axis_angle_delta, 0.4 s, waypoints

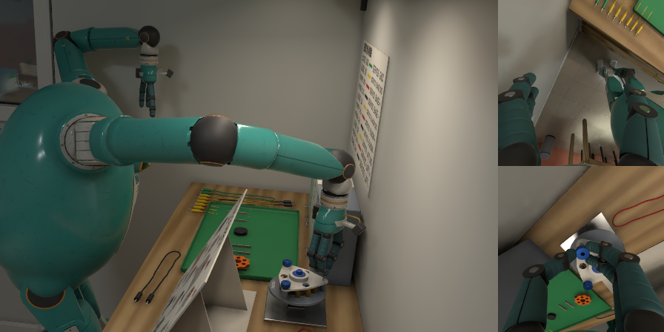R 506 -461 120, 0 0 -100, -88 -48 0, 12, tips 0 -15 145, 12 15 146, -12 13 146. L 253 375 299, 0 0 -100, 0 -100 0, 126, tips 0 75 145, 12 -74 147, -12 -74 147. Base. Camera -59 -1386 691, 35 88 -31, 94 -34 7

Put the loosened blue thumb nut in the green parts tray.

right position: -3.7 6.0 0.7; rotation: -0.01 -0.01 -1.00 10.8; gripper: 0.0; thumb: 0.0 0.5 -0.2; index: 0.0 -0.7 -0.2; middle: 0.0 -0.5 -0.2
left position: 0.0 0.0 0.0
base: 0.0 0.0 0.0
